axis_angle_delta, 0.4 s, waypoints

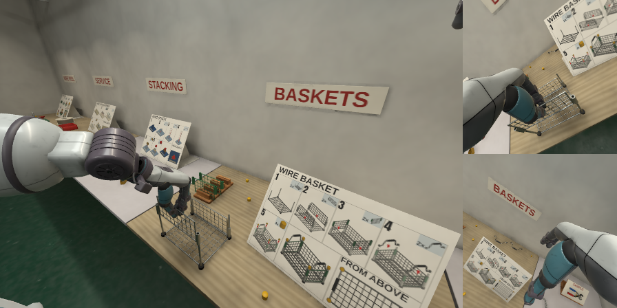R 600 -33 1483, 0 0 -100, 100 0 0, 119, tips 21 -13 152, 30 130 154, 6 130 155. L 463 437 1032, 0 4 -100, -100 0 0, 0, tips 22 -49 153, 30 -65 154, 6 -66 153. Base. Head 36 25. Camera 215 55 1410, 73 54 -42, 59 -81 0

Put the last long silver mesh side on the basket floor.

right position: 0.0 0.0 0.0
left position: 0.0 0.0 -3.4; thumb: -0.1 -0.7 -0.2; index: 0.0 0.5 -0.2; middle: 0.0 0.2 -0.1
base: 0.0 0.0 0.0
